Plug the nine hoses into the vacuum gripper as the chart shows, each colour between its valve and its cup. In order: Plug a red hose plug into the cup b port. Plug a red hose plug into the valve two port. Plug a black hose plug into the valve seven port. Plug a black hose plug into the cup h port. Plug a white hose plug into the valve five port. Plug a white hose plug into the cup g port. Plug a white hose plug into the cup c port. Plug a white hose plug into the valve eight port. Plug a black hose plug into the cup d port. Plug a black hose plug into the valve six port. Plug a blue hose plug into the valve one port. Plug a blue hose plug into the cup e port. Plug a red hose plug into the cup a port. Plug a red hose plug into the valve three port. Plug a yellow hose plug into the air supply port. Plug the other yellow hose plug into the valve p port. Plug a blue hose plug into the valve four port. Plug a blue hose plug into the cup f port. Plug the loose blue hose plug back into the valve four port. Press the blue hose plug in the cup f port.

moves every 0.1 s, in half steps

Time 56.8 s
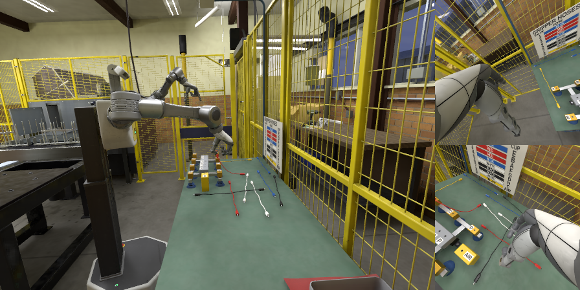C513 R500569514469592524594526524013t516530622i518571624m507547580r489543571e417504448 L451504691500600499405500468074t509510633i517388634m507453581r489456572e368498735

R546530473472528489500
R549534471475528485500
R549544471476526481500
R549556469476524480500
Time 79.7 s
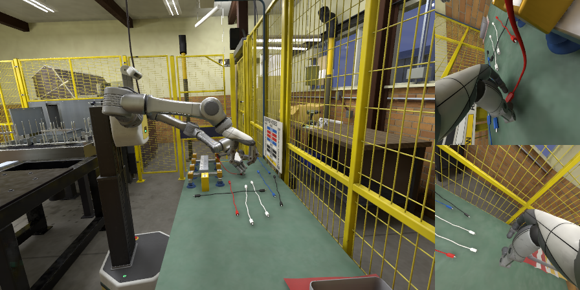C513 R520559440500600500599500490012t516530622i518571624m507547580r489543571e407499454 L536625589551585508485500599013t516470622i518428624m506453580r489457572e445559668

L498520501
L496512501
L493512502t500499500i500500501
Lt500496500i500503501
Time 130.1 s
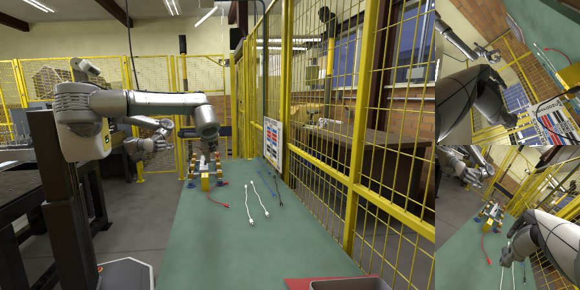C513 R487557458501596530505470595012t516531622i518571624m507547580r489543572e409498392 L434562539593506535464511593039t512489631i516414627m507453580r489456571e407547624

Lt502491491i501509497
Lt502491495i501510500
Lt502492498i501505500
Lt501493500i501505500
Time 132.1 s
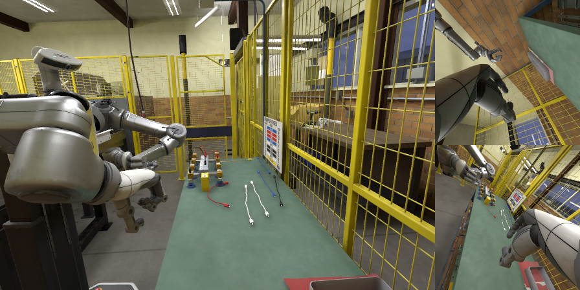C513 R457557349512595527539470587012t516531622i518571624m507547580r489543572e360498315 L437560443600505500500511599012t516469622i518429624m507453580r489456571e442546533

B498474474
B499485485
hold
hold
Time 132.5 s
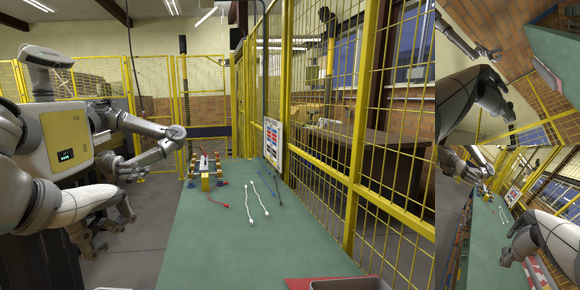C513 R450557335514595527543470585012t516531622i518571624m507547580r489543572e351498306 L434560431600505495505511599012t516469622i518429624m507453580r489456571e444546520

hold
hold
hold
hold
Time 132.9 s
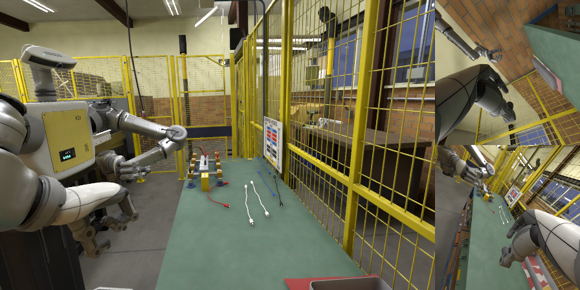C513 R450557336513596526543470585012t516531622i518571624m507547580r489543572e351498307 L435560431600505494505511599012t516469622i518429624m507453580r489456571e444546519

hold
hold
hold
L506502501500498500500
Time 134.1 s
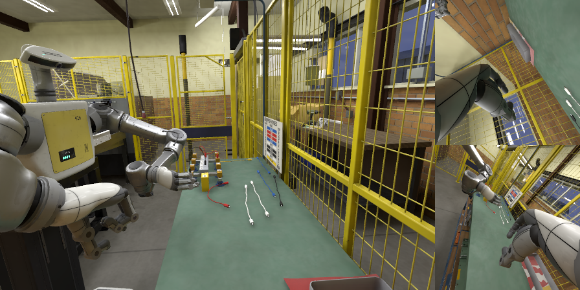C513 R450557336513596526543470585012t516531622i518571624m507547580r489543572e351498307 L477574440592514535463509593012t516469622i518429624m507453580r489456571e441552528

L704566662486432523500
L686568694481432524500
L659568718478432523500
L624566726474434520500
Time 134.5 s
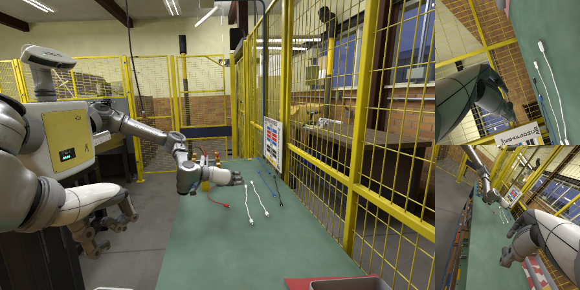C513 R450557336513596526543470585012t516531622i518571624m507547580r489543572e351498307 L520591481556536575418507557012t516469622i518429624m507453580r489456571e438557538

L588564721475440516500e484512537
L558556703476446512500e488508532
L535546672479454509500e490508522
L516536632484466506500
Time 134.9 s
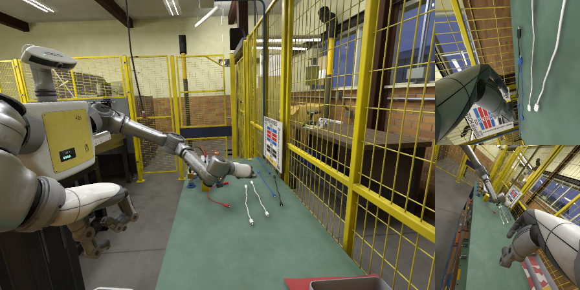C513 R450557336513596526543470585012t516531622i518571624m507547580r489543572e351498307 L533604523518554582402504519012t516469622i518429624m507453580r489456571e435559545

L505522586489478501500
L500510541
L497502514498498500500
hold
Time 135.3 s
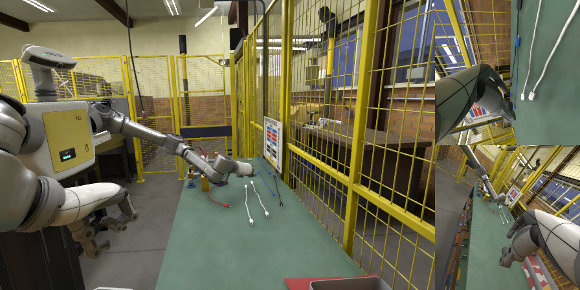C513 R450556336513596526543470585012t516531622i518571624m507547580r489543572e351498307 L533608534510558581400504509012t516469622i518429624m507453580r489456571e433560547

L498498501
hold
L499512506
L500532515
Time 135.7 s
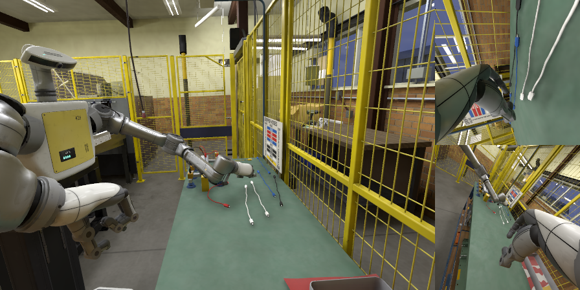C513 R450557336513596526543470585012t516531622i518571624m507547580r489543572e351498307 L533610535510558581401504509012t516469622i518429624m507453580r489456571e433560547

L499550518
L499556518500500500500
L498554514
L498548510
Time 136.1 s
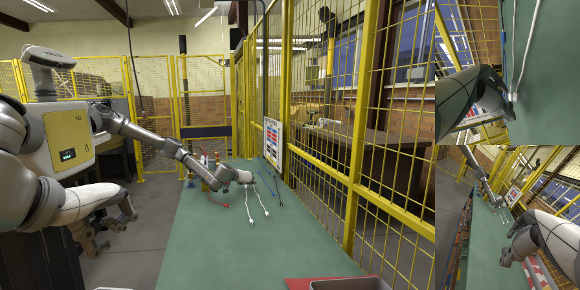C513 R450557336513596526543470585012t516531622i518571624m507547580r489543572e351498307 L534621538509558581400503509012t516469622i518429624m507453580r489456571e432565544

L497536503500500500500
L497524503
L498514501
hold
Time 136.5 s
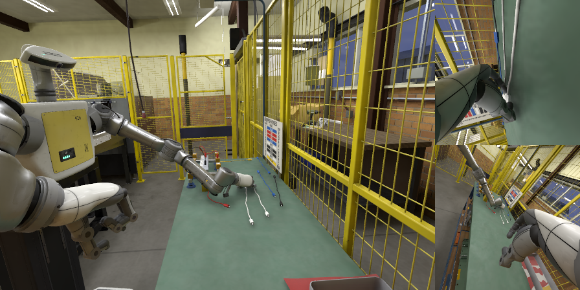C513 R450556335513595526543470585012t516531622i518571624m507547580r489543572e351498307 L534625538509557582400503509012t516469622i518429624m507453580r489456571e431567540

L498508501t500498500i500502500
Lt501496500i501505500
hold
Li501505500
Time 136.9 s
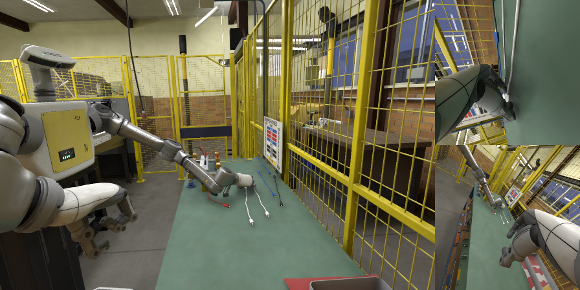C513 R450556336513596526543470585012t516531622i518571624m507547580r489543572e352498307 L534625538509557581400503509011t516469622i518430624m507453580r489456571e431567540

Lt501495500i501506499
Lt501495500i501506499
Lt501495500i501507499
L497510503t501495500
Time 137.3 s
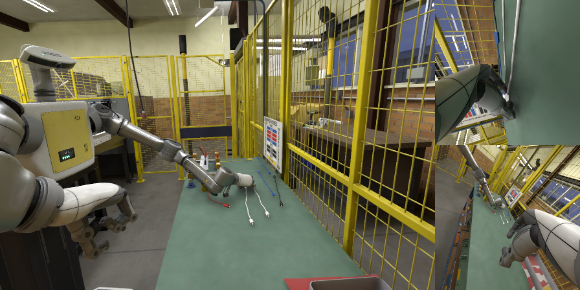C513 R450556336513595526543470585012t516531622i518571624m507547580r489543572e352498307 L534625538509557581400503509007t517467623i518434624m507453580r489456571e431567540

L497508503t501494500i501506500
L497500503i501506500
L497490503t501494499i501507499
L497476505t500496498i501505497e505486512
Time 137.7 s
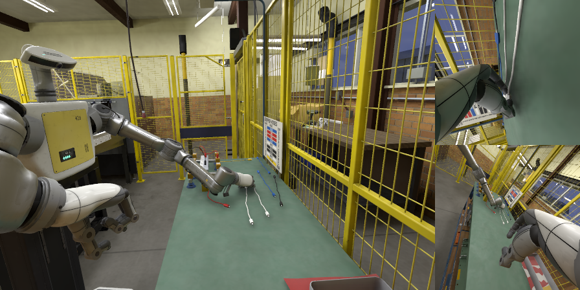C513 R450557336513596526543470585012t516531622i518571624m507547580r489543572e352499307 L534624538509558581400503509002t517463623i519437626m507453580r489456571e431567541

L497462503t501492496i502509494m500500497r500500498e509480515
L496452501t501492497r500500497e509478515
L496452501t501493498i501507497m500500496r500500497
L498470501t500494498m500500497r500500497
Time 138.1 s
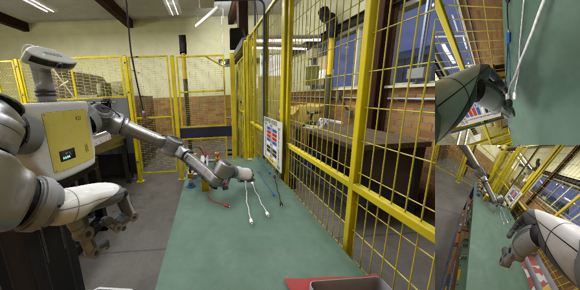C513 R450556336513595526543470585012t516531622i518571624m507547580r489543572e351498307 L534616538509558581400503509001t517463622i520438624m507453577r489456568e432562546

Li500506497m500500497r500500497
Lt501493498m500500497r500499497
L498498501t501493498m500500497r500499497
Lm500500497r500499497
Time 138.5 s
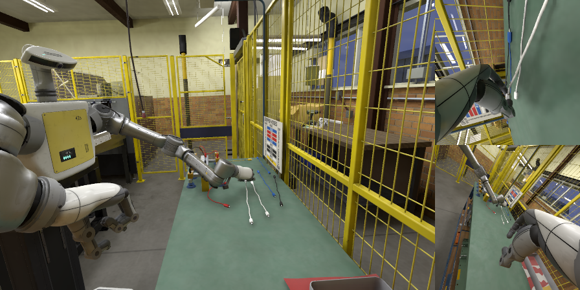C513 R450557336513596526543470585012t516531622i518571624m507547580r489543572e351498307 L534615538509558581400503509001t517463622i519438624m507453572r489455564e432562546

Lm500500497r500499497
hold
L498496501m500499498r500499498
L497474495495500497500
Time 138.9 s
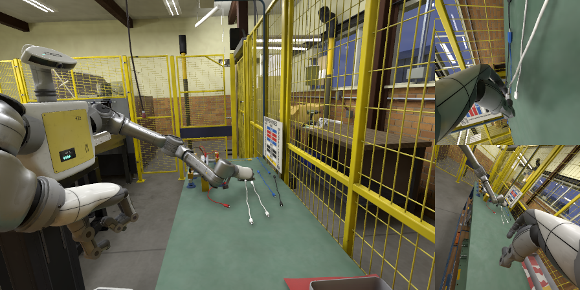C513 R450557336513596526543470585012t516531622i518571624m507547580r489543572e351498307 L534614538509558581400503509002t517463622i519438624m507453569r489454561e432562546

L497448487491502496500
L497422479487504493500i501507497m500499499
L498406475484504492500t501491497i502508496
L499396471482504491500t501490497i502510496e511460523
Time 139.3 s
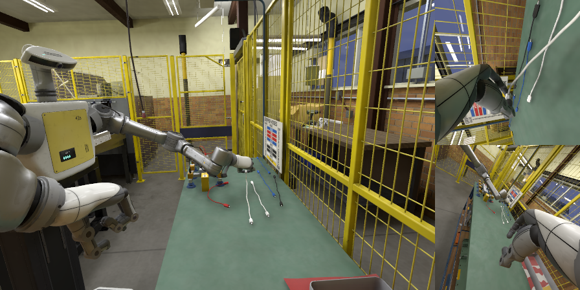C513 R450556336513596527543470585012t516531622i518571624m507547580r489543572e351498307 L534600533514564576401509511002t517463622i519438624m507451568r489454560e433557552

R498498501 L501394471479502493500t501489496i502511495e512456518
L501394473479502495500t501488496i502512494e514458512
L499392473479502495500t501486495i502513493e512460509
L497392472481502495500t501488496i502512494
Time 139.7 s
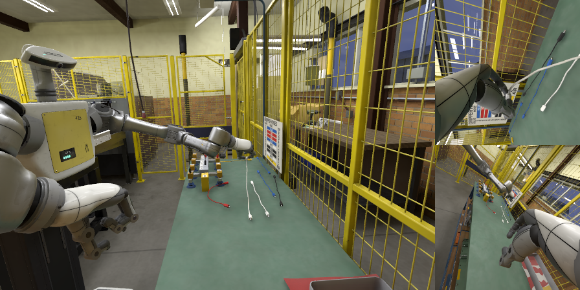C513 R450557336513596527543470585012t516531622i518571624m507547580r489543572e351498307 L534576525520575563402516511002t518463622i519438624m507451568r489454560e434549557

L500390475479502495500t501486495i502513493
L502392486476502496500t501488496i502511495
L504390499472502495500t501492498i502507497r500499500
L506396524468502496500t500494498i501506497e502454525
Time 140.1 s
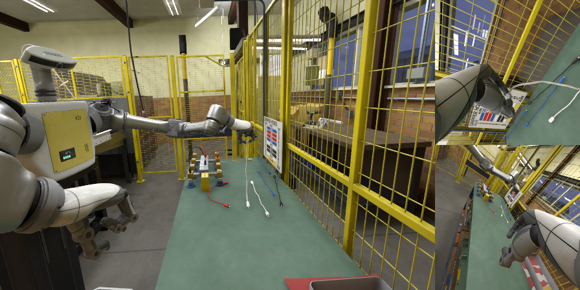C513 R450557335513595527543470585012t516531622i518571624m507547580r489543572e351498307 L535557522523583551403521510002t517463622i519438624m507451568r489454560e436541558

L510404550466502495500i501506497e494452538
L513424578466502497500t501493498i501507497e485468544
L515446597467500500500t501494498i501506497e476478547
L515470609471500501500t501493498i501507497e474484547
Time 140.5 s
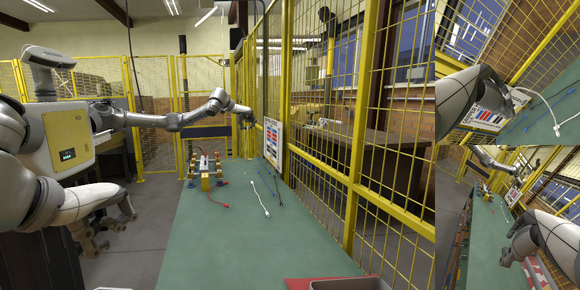C513 R450556336513596526543470585012t516531622i518571624m507547580r489543572e351498307 L539540537525593527403524505002t517463622i519437624m507451568r489453560e433533568

L514484613475500500500t501491497i501508496e472488544
L516494614477498500500t501490497i502510496e477490535
L516500614477498500500t501489496i502511495e482488529
L514504613477498500500t501488495i502512494
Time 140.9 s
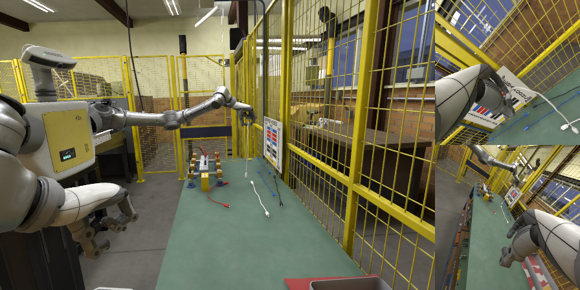C513 R450557336513596526543470585012t516531622i518571624m507547580r489543572e351498307 L543540560523597511403523500002t518462622i519438624m507451568r489453560e428530577

L511506612477498502500t501486495i502513493
L502512612476498504500t501486495
L495520610474496504500t501486495
L480532604474496504500t501486495
